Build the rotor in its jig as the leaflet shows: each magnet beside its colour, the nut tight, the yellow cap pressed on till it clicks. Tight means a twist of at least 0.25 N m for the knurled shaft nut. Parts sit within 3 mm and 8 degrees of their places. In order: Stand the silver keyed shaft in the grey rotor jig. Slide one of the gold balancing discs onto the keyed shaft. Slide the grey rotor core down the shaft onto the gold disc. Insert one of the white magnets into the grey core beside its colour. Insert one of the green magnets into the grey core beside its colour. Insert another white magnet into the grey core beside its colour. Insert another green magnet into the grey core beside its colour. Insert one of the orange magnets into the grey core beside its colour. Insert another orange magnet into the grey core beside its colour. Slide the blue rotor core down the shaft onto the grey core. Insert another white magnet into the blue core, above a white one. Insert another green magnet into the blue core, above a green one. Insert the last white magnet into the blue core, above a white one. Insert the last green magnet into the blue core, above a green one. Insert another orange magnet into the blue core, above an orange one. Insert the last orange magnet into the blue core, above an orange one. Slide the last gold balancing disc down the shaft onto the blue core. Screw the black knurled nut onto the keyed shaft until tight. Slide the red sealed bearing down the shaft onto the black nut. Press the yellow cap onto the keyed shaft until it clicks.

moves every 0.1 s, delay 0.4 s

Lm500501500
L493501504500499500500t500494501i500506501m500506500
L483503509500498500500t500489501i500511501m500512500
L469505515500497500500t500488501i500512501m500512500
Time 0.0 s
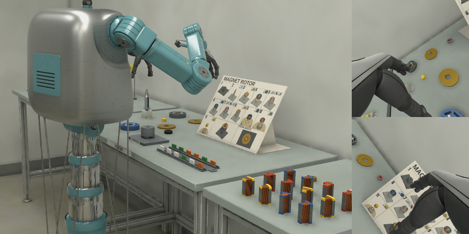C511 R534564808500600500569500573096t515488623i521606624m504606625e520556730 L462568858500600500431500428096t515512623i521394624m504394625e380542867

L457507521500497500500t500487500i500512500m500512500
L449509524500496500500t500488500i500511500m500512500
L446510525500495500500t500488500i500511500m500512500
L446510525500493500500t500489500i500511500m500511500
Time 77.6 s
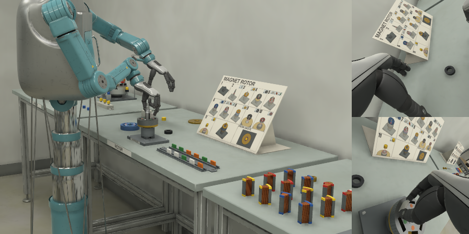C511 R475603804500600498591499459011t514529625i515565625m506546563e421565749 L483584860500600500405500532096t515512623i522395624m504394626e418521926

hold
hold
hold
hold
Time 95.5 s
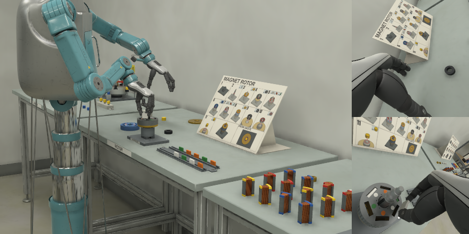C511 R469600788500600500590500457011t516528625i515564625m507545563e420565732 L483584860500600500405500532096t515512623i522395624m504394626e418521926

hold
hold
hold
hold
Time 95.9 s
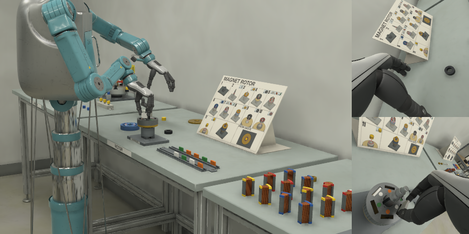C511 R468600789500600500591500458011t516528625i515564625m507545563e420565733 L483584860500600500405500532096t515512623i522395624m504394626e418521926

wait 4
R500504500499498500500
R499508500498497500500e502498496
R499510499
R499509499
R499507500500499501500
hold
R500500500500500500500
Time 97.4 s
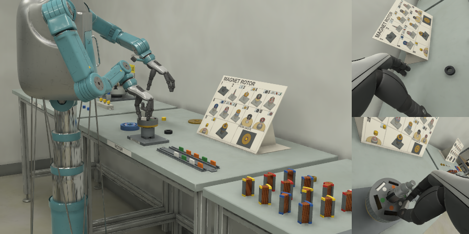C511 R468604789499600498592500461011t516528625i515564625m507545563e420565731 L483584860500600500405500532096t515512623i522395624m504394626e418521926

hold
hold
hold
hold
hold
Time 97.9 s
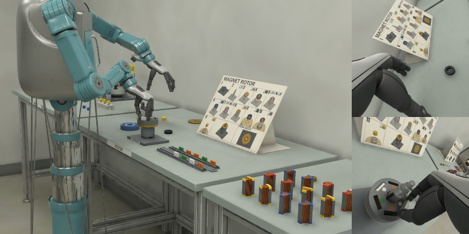C511 R468604789499600498592500460011t516528624i515564625m507545563e420565731 L483584860500600500405500532096t515512623i522395624m504394626e418521926

Rt500512497i502488497
R501501500t500506499i501494499
Rt500499500i500501500
hold
Rt500499500i500502500
Rt500498500i500502500
Rt500497500i500504500
R500499500t500491500i500511500m500499505
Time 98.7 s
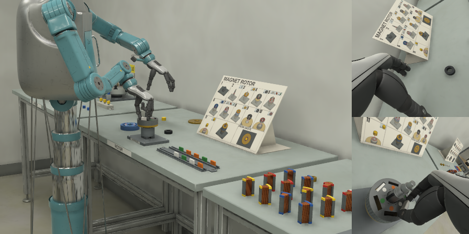C511 R468604789499600498592500460012t516527625i515564626m507545563e420565731 L483584860500600500405500532096t515512623i522395624m504394626e418521926

R500497499t500491500i500514500m500499506
R503492494500502500500i500510500m499500506
R509489486500505500500t500497500i500503500m499500506
R519494471500510500500i500499500m500500505
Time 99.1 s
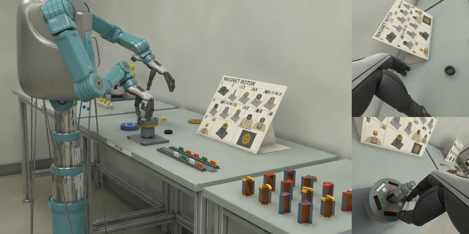C511 R468604789499600498592500460016t516525625i515567626m507545563e420565731 L483584860500600500405500532096t515512623i522395624m504394626e418521926

R529503458501514500500
R536512452501517500500m500500502e505494481
R539517453500518500500e508493487
R542521456500518499500e510494494
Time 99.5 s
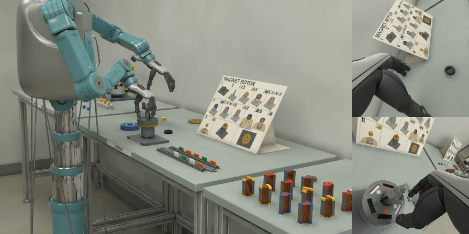C511 R470602786499600498590500457030t515516625i515579626m506544570e421565730 L483584860500600500405500532096t515512623i522395624m504394626e418521926

R543523459500518499500e512494501
R542523461500518499500e516493507
R540520464500518499500e519491511
R531516472500515499500
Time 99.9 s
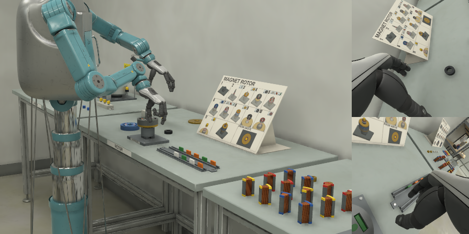C511 R484606768499600499578501438030t515516625i515578626m506544574e423562724 L483584859500600500405500532096t515512623i522395624m504394626e418521926

R521512481500510499500
R511506490500505499500
hold
R500500500
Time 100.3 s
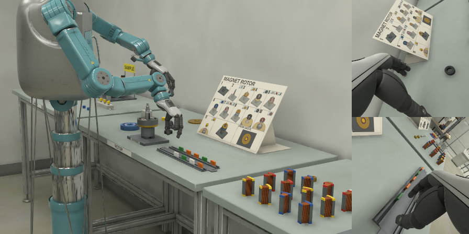C511 R501615751499600500559500419030t515516625i515578626m506544574e429559726 L483584860500600500405500532096t515512623i522395624m504394626e418521926

hold
hold
hold
hold
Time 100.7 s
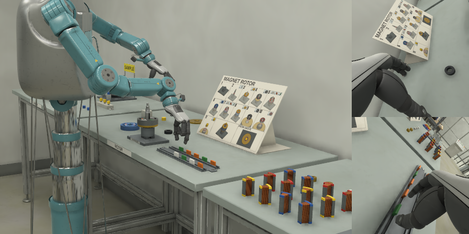C511 R507618745499600500551500414030t515516625i515578626m506544574e433557728 L483584860500600500405500532096t515512623i522395624m504394626e418521926

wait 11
R500509501t500501500i500498500
R500518502500501499500t500505500i500494500
R500520501
R500515500t500505500i500494500
R500508500t500505500i500494500
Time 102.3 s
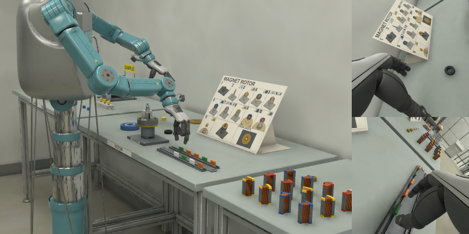C511 R507618745500600500551500414030t515516625i515578626m506544574e433558728 L483584860500600500405500532096t515512623i522395624m504394626e418521926

R500503500t500505500i500494500
Rt500505500i500494500
Rt500505500i500494500
Rt499505500i500494500
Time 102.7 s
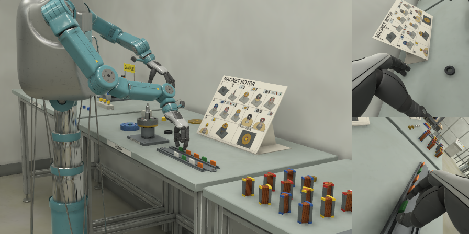C511 R507625746500600500550500414023t516520625i515572626m506544574e433558731 L483584860500600500405500532096t515512623i522395624m504394626e418521926

Rt500503500i500498500
Rt500505498i501494498
Rt501509497i502490496m500500497
Rt501512497i502487496
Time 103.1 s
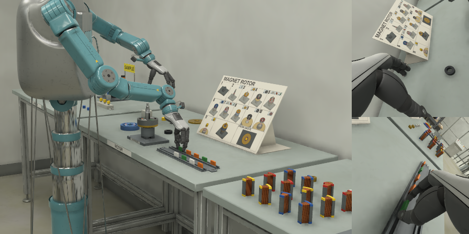C511 R507626746501600500550500414014t516526625i515565626m506544574e433558732 L483584860500600500405500532096t515512623i522395624m504394626e418521926

R500499500m500500497
R500492501500499500500t501513497m500500497
R498485502500497500500m500500497
R490480510500491500500t501512497m500500497
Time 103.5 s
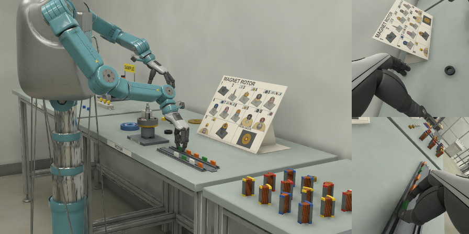C511 R507626746501600500550500414012t515527624i516563625m506544573e433558732 L483584860500600500405500532096t515512623i522395624m504394626e418521926

R482477520500483500500
R473471531500473500500m500500497e484503473
R468466538500466501500
R466463542500463501500
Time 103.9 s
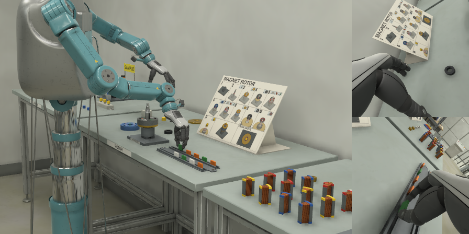C511 R507623746501600500552500415011t515527624i516563625m506544569e432558730 L483584860500600500405500532096t515512623i522395624m504394626e418521926

R468462544500462501500m500500497
R469460544500463501500
R471458544500463500500e511490491
R472459545500463500500
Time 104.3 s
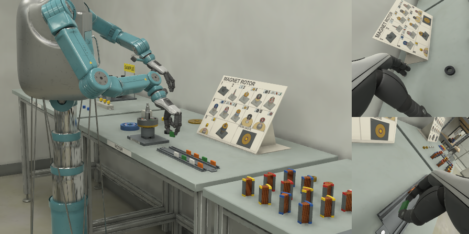C511 R497611758501600500579499438011t515527624i516563625m506544566e426560720 L483584860500600500405500532096t515512623i522395624m504394626e418521926

R473461546500463501500
R472468548500462501500
R473481548500463501500
R478512540500471501500
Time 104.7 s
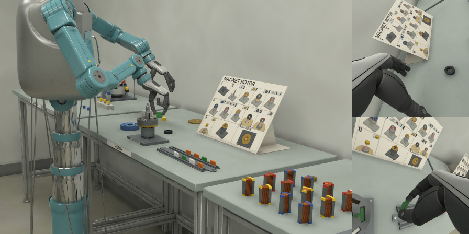C511 R483594776501600500599499487011t515527624i516563625m506544563e426557714 L483584860500600500405500532096t515512623i522395624m504394626e418521926

R484539529501480501500e495506504
R491548515501489500500e489508499
R497541506501495500500
R500525501
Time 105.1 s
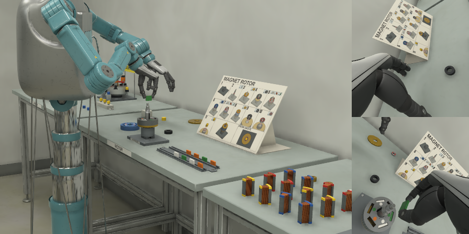C511 R472582796501600499592500540011t515527624i516563625m506544563e433554717 L483584860500600500405500532096t515512623i522395624m504394626e418521926

hold
hold
R500500500
Rt502512497m500501499
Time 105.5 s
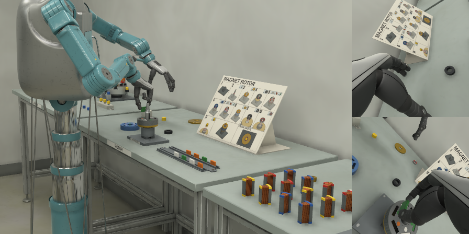C511 R467598804500600499582500557011t515527624i516563625m506544563e430557719 L483584859500600500405500532096t515512623i522395624m504394626e418521926

hold
hold
hold
hold
hold
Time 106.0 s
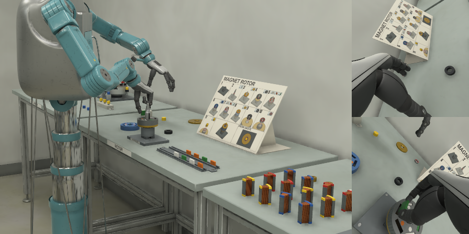C511 R467600804500600500582500557011t516527624i516563625m506545563e429557719 L483584860500600500405500532096t515512623i522395624m504394626e418521926

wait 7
R500505500499501499500
R499509500499501498500
R499510500
R500509500499500499500
R500506500
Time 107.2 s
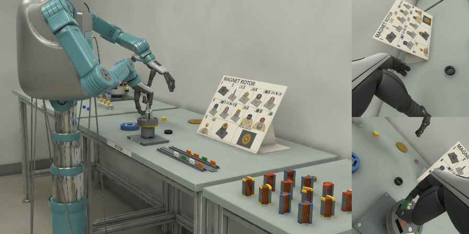C511 R467600804500600500582500557012t516527624i516563625m506545562e429557719 L483584860500600500405500532096t515512623i522395624m504394626e418521926

hold
hold
R500500500
hold
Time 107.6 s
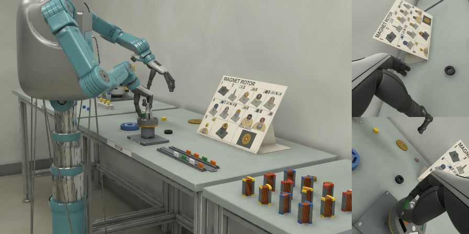C511 R467604804502600498582499557012t516527624i516563625m506545562e427559719 L483584859500600500405500532096t515512623i522395624m504394626e418521926

hold
hold
hold
hold
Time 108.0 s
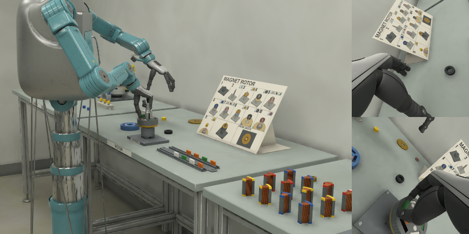C511 R467604804502600498582499557012t516527624i516563625m506545562e427559719 L483584860500600500405500532096t515512623i522395624m504394626e418521926

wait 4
Rt501509498i501492498
R500501500t500503499i500497499
Rt500499500i500501500
Rt500499500i500501500
Rt500498500i500502500
R500500500t500497500i500502500
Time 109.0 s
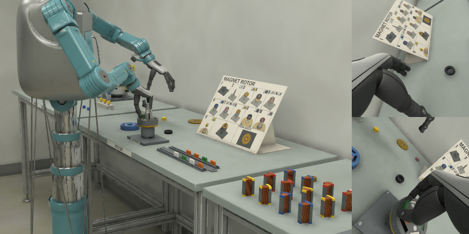C511 R467605804502600498582499557012t516527624i516564626m506545562e427559719 L483584860500600500405500532096t515512623i522395624m504394626e418521926

R500499500t500494500i500507500m500499502
R500496500t500488500i500514500m500499506
R500485500t500492500i500511500m500498507
R502473497500502500500t499496500i499506500m500499507
R507461489500507500500m500500506
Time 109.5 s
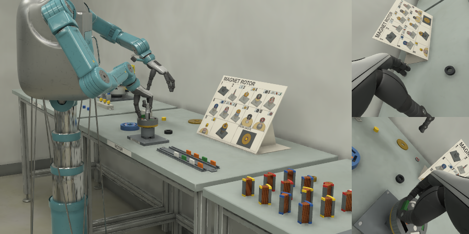C511 R467604804502600498582499557016t516524624i516566626m506545562e427559719 L483584860500600500405500532096t515512623i522395624m504394626e418521926

R512458478500514500500e510490492
R520475463500523501500i500499500m500501503
R527499452500530501500
R529518448500532500500
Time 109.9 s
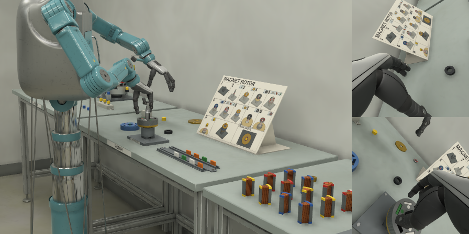C511 R467599803502600498583499556030t516516624i515578626m506543569e428558719 L483584860500600500405500532096t515512623i522395624m504394626e418521926

R529527450500532500500
R529531451500532500500e488504492
R530532452500532500500e492503497
R532531452500532499500e496503502
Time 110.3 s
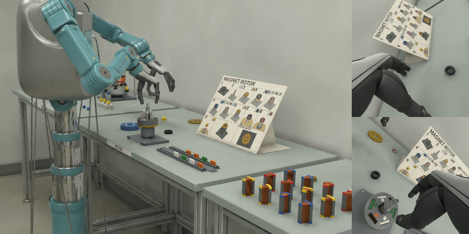C511 R475588789501600499596500528030t515516624i515577626m506544574e429556714 L483584860500600500405500532096t515512623i522395624m504394626e418521926

R533530453500532499500
R534528453500533500500
R536525453500534500500
R537520456500533499500
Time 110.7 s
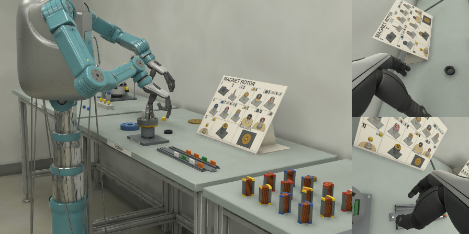C511 R487600768500600499598500482030t515516624i515577626m506544574e424557711 L483584860500600500405500532096t515512623i522395624m504394626e418521926

R535516460500530499500
R528512470500523499500
R520509481499516499500
R510505491499508499500
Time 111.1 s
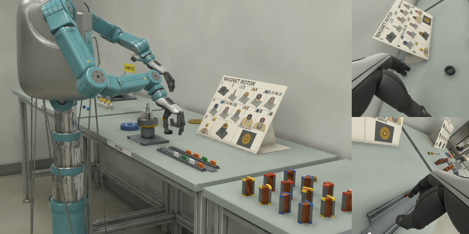C511 R503613745499600500575501434030t515516624i515577626m506544574e428558718 L483584860500600500405500532096t515512623i522395624m504394626e418521926

hold
hold
hold
hold
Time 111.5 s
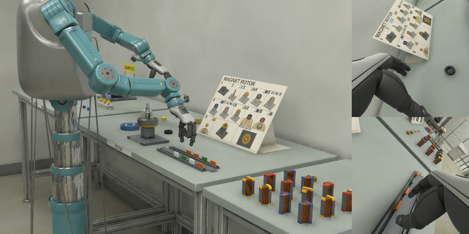C511 R513618734499600500553500415030t515516624i515577626m506544574e434555725 L483584859500600500405500532096t515512623i522395624m504394626e418521926

hold
hold
hold
hold
hold
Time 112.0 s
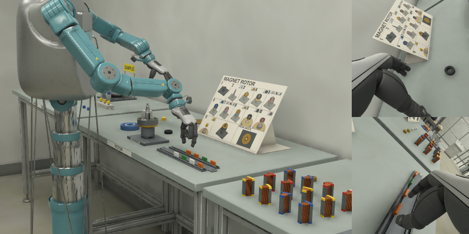C511 R514618734500600500551500414030t515516624i515577626m506544574e435555725 L483584860500600500405500532096t515512623i522395624m504394626e418521926

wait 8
Re503496496
Re508491491
R501500500e511487487
Re512486487
Re513484488
Re513483489
Re513482491
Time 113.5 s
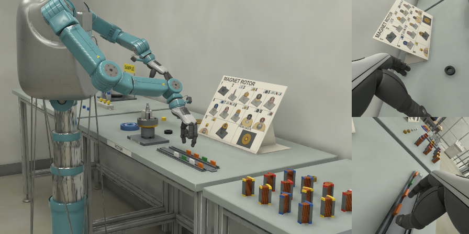C511 R514618734500600499551499414030t515516624i515577626m506544574e437553724 L483584860500600500405500532096t515512623i522395624m504394626e418521926

Re513482493
R500500500e513482495
Re513482496
Re513481498
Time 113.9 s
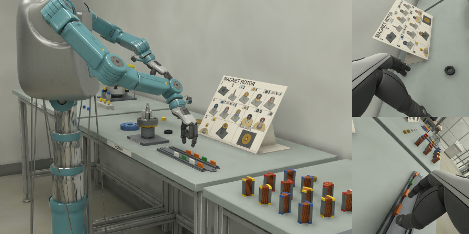C511 R514618734501600499551499414030t515516624i515577626m506544574e442547719 L483584860500600500405500532096t515512623i522395624m504394626e418521926

Re513481500
Rt500501500i500498500e512481501
R500505500t500505500i500494500e509489505
R501514500e503501510
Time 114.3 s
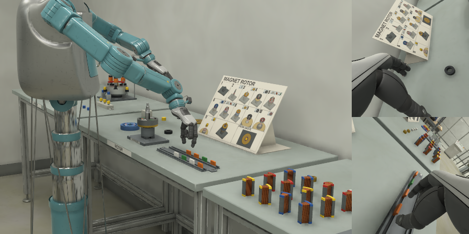C511 R514618734501600500551499414030t515516624i515577626m506544574e448537716 L483584860500600500405500532096t515512623i522395624m504394626e418521926

R501518501t500505500i500494500e499508513
R500517501t500504500i500494500
R499511500t500504500i500494500
R500505500t500504500i500493500
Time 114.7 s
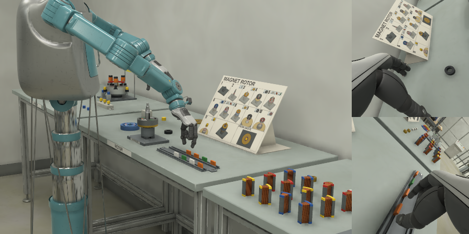C511 R514620734500600500551500414026t515518624i515574626m506544574e452533717 L483584860500600500405500532096t515512623i522395624m504394626e418521926

Rt500505500i501493500
Rt500505500i501493500
Rt500501500i500497500
Rt500505499i500494498m500500499
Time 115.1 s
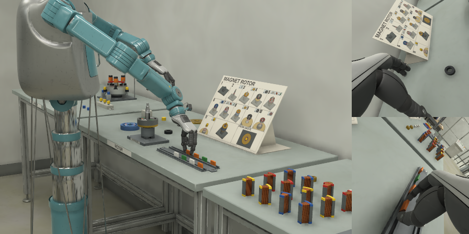C511 R514626734500600500551500414017t515523625i515567626m506544574e451536722 L483584860500600500405500532096t515512623i522395624m504394626e418521926

Rt500509497i501490496m500500497
Rt501513497i502487496
R500496500t501513497i502488496m500500497
R499490501t501513497m500500497
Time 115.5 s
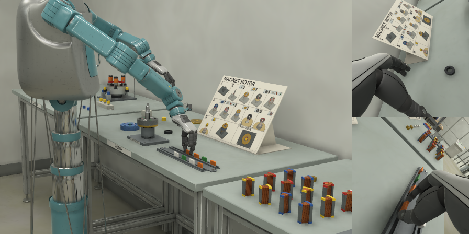C511 R514626734500600500551500414014t515525625i515563626m506544574e451536722 L483584860500600500405500532096t515512623i522395624m504394626e418521926

R496484507500502500500m500500497
R489483519501505500500m500500497
R482482532500508500500
R476480542500510501500m500500497e506497514
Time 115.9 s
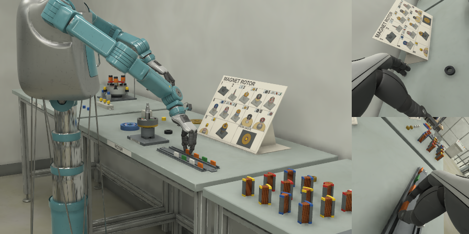C511 R514624734500600500551500414012t515526624i515561625m507544570e452535720 L483584860500600500405500532096t515512623i522395624m504394626e418521926

R474478549500511501500e507497520
R474478551500510501500e508496525
R474479551500510500500m500500497e508497530
R474479551500510500500
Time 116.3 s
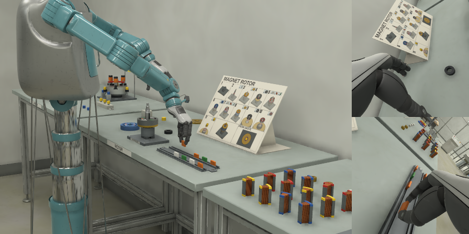C511 R509617743501600500544500410012t515526624i515561625m507544568e452534720 L483584859500600500405500532096t515512623i522395624m504394626e418521926

R473480551500509501500
R472481552500509501500
R472484550500510501500
R472488549499510501500e494502543
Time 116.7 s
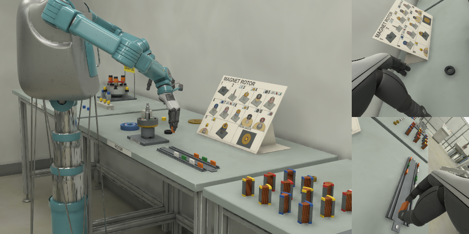C511 R496607767501600500528500404012t515526624i515561625m507544564e456532733 L483584860500600500405500532096t515512623i522395624m504394626e418521926

R476493541499508500500e493501538
R482499530500506500500e493502529
R489502516500504500500
R496502506
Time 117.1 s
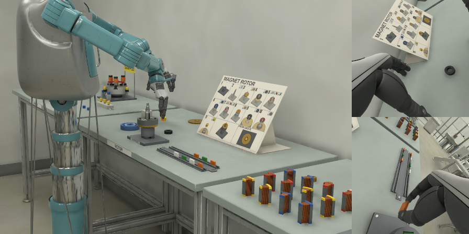C511 R486601786500600500516500401012t515526624i515561625m507544563e455534745 L483584860500600500405500532096t515512623i522395624m504394626e418521926

R500500501
hold
hold
R500500500
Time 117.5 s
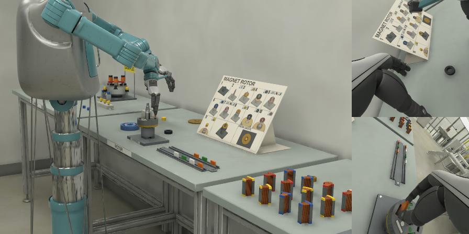C511 R480600797500600499508499400012t515526624i515561625m507544563e453535758 L483584860500600500405500532096t515512623i522395624m504394626e418521926

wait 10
R500505499500501501500
R500509499
R500511499501501501500
R500510500
R500506500500500500500
